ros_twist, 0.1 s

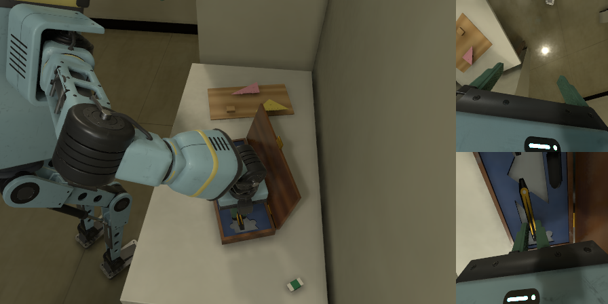R 194 -642 36, 5 9 -99, 83 -56 -1, 15. L 468 -5 304, 0 0 -100, 0 100 0, 110. Base. Camera -165 -944 803, 48 45 -76, 69 -72 0

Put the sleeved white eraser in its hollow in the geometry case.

right_twist: {linear: {x: -0.042, y: -0.076, z: 0.038}, angular: {x: -0.06, y: 0.06, z: 0.13}}
right_gripper: {position: 0.021}
left_twist: {linear: {x: 0.000, y: 0.000, z: 0.000}, angular: {x: 0.00, y: 0.00, z: 0.00}}
left_gripper: {position: 0.110}
cmd_vel: {linear: {x: 0.000, y: 0.000}, angular: {z: 0.00}}
